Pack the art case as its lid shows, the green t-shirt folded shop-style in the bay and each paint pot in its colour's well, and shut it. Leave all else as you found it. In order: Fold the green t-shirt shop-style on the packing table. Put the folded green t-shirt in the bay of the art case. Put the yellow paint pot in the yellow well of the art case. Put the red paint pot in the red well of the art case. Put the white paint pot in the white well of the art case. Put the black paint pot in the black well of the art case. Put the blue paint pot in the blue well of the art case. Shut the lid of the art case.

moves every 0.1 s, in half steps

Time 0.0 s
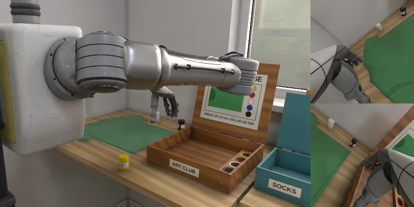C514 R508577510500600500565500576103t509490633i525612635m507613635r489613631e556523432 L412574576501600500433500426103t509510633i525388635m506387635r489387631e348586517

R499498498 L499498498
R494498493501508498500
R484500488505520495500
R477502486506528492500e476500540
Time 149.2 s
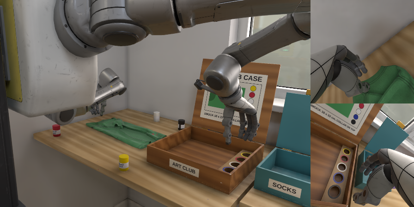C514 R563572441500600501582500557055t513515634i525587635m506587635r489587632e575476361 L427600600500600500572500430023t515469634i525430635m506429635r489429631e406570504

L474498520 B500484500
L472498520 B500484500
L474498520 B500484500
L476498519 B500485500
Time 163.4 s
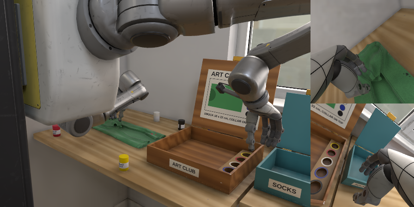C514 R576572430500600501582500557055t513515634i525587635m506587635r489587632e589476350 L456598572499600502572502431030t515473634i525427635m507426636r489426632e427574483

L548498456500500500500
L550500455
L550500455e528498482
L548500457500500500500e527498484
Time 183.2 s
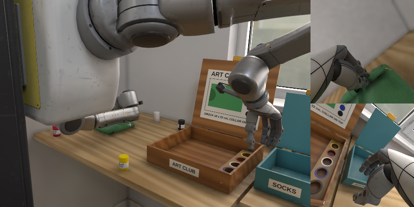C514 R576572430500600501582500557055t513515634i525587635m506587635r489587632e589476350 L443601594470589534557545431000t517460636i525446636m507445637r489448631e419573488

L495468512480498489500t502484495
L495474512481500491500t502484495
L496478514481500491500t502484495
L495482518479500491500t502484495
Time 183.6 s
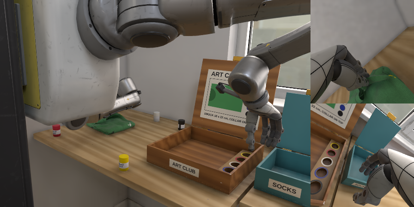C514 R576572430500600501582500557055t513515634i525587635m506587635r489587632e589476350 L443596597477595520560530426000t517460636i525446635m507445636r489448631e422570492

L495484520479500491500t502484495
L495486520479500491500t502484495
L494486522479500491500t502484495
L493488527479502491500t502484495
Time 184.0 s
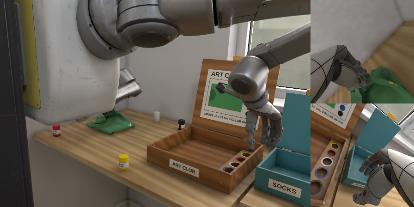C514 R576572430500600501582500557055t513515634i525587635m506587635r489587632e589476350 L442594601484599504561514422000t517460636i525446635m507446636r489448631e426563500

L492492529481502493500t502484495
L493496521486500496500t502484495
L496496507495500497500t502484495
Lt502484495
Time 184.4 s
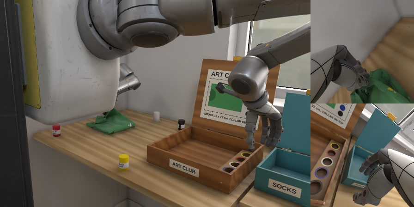C514 R576572430500600501582500557055t513515634i525587635m506587635r489587632e589476350 L442594605487599494561503421000t517460636i525446635m507446636r489448631e428558506

Lt502484495
Lt502484495
Lt502484495
Lt502484495
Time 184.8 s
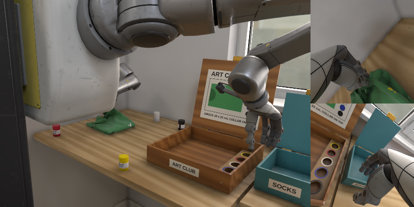C514 R576572430500600501582500557055t513515634i525587635m506587635r489587632e589476350 L442593605487599495561504421000t517460636i525446635m507446636r489448631e427558506

L497500505497506497500t502484495
L497504511494516493500t502484495
L496506516492524492500t502484495
L495506518491526490500t502484495
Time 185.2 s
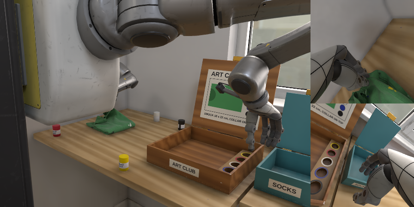C514 R576572430500600501582500557055t513515634i525587635m506587635r489587632e589476350 L442595607491599491550497414000t517460636i525446635m507446636r489448631e426557507

L495504518491524490500t502484495
L496504516491524490500t502484495
L496506514493526490500t502484495
L496506514493526490500t502484495
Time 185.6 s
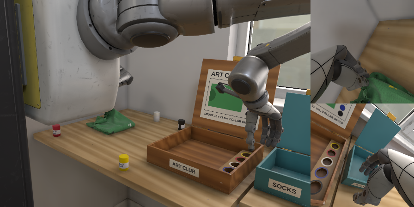C514 R576572430500600501582500557055t513515634i525587635m506587635r489587632e589476350 L442597611496599485532488406000t517460636i525446635m507446636r489448631e423555510

L497506513491524490500t502484495
L497504513492524492500t502484495
L499506511492526494500t502484495
L500510508492526494500t502484495
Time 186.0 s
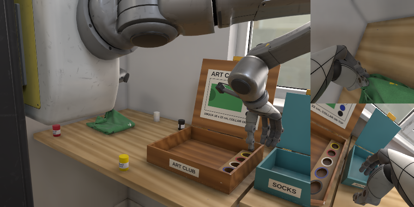C514 R576572430500600501582500557055t513515634i525587635m506587635r489587632e589476350 L442599613497598479513479403000t517460636i525446635m507446636r489448631e421552513

L498510509492526494500t502484495
L498510509491526496500t502484495
L501508510491526496500t502484495
L502508508492526494500t502484495
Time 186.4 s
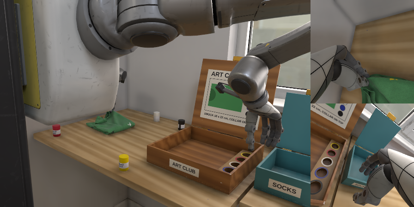C514 R576572430500600501582500557055t513515634i525587635m506587635r489587632e589476350 L443602615495596472493472404000t517460636i525446635m507446636r489448631e420547518

L504512505492524494500t502484495
L502512506493524496500t502484495
L501508504495520495500t502484495
Lt502484495
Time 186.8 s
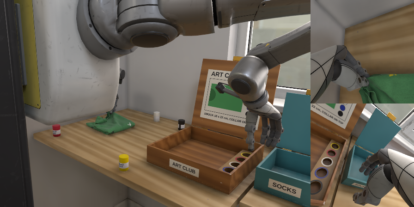C514 R576572430500600501582500557055t513515634i525587635m506587635r489587632e589476350 L444604616494595468477468408000t517460636i525447635m507446636r489448631e421540522

Lt502484495
Lt502484495
Lt502484495
Lt502484495
Lt502484495
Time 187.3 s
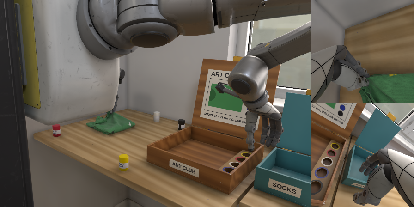C514 R576572430500600501582500557055t513515634i525587635m506587635r489587632e589476350 L444604616494595469477468408000t517460636i525447635m507446636r489448631e421540522

L500496494t502484495
Lt502484495
Lt502484495
Lt502484495
Lt502484495
L499498498t502484495m500504498
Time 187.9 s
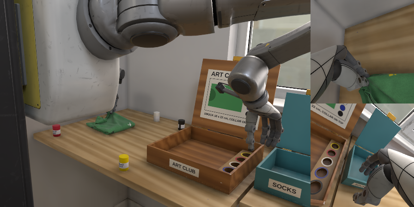C514 R576572430500600501582500557055t513515634i525587635m506587635r489587632e589476350 L444604615494595469477468408000t517460636i525447635m507446636r489448631e421541522

L498504501t501492497i500500499m500497499r500493501
L497508503t499506499i501486502m500484501r500481502
L497506505t498514499i501478501m500480500r500476501
L499500504t498516499i501478500m500486499r500485499
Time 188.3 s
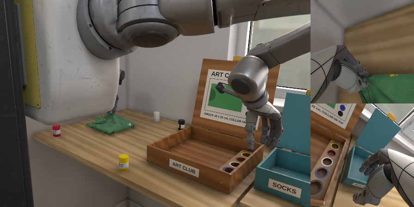C514 R576572430500600501582500557055t513515634i525587635m506587635r489587632e589476350 L444606616494595468477468408013t516465635i525437638m507433636r489432633e422538523

L501494504t498511499i499485498m500490499r500492498
L501490504i499494499r500496499
L501482502506496500500i499498499
L499474498510492499500
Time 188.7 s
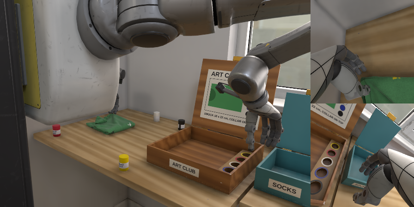C514 R576572430500600501582500557055t513515634i525587635m506587635r489587632e589476350 L444604618494595470478469407036t514475634i525423636m507423635r489423631e422537524

L496482495
hold
L499498496502500499500
hold
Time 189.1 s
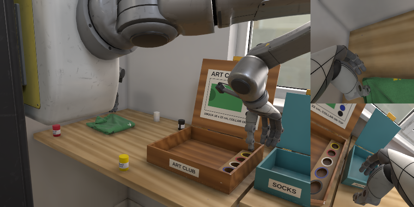C514 R576572430500600501582500557055t513515634i525587635m506587635r489587632e589476350 L444602618495596473480473406036t514476634i525423635m507423635r489423631e421541522

hold
L496476485506492498500
L494458472510484497500
L492460465512482499500
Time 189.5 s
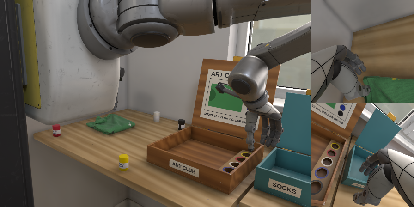C514 R576572431500600501582500557055t513515634i525587635m506587635r489587632e589476350 L444598616498597477486477404036t514476634i525423635m507423635r489423631e418548517

L495468466514482498500
L497480468513482501500
L496490470513482503500
L497494468514484504500
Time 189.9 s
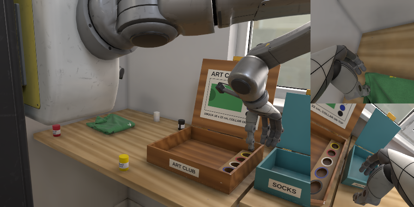C514 R576572430500600501582500557055t513515634i525587635m506587635r489587632e589476350 L443593610500599488499488401036t514476634i525423635m507423635r489423631e416559508

L497496468514484504500
L498496471514482504500
L500496471514482504500
L500496471516484504500
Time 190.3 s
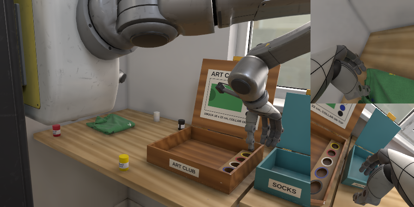C514 R576572430500600501582500557055t513515634i525587635m506587635r489587632e589476350 L442592605498600499512499401036t514476634i525423635m507423635r489423631e416566500

L498496471516484504500
L498496471513482503500
L498496471513482503500e501518473
L498500471514484504500
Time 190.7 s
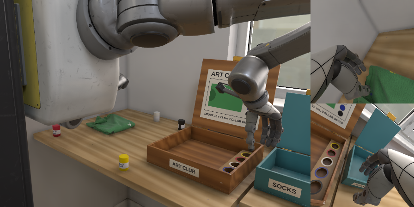C514 R576572430500600501582500557055t513515634i525587635m506587635r489587632e589476350 L442591599495599510525511404036t514476634i525423635m507423635r489423631e416571492

L498498471516484504500
L498498471514484504500
L498498471514482504500
L496500472514482504500e492512479
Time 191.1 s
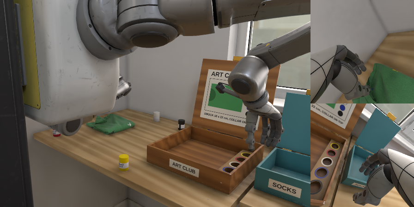C514 R576572430500600501582500557055t513515634i525587635m506587635r489587632e589476350 L441590594490598520536522410036t514476634i525423635m507423635r489423631e417575485

L496500472516484504500e479510485
L494502472514484504500e483508484
L496504470514484506500e486508487
L495508468513484509500e483506490
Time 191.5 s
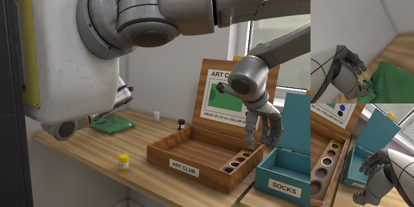C514 R576572430500600501582500557055t513515634i525587635m506587635r489587632e589476350 L440590588483594529546534418036t514476634i525423635m507423635r489423631e413577481

L495514468513484509500e489506489
L494518471513484509500e498506486
L494522472513484509500e497506490
L492526477510484507500e498502494
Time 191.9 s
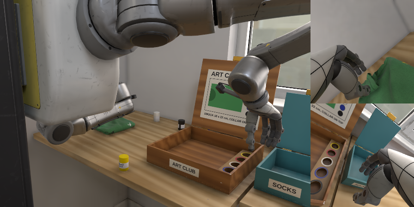C514 R576572430500600501582500557055t513515634i525587635m506587635r489587632e589476350 L439593582473589536553545428036t514476634i525423635m507423635r489423631e410579478

L490532486510486507500
L484536500
L476536511
L480522510
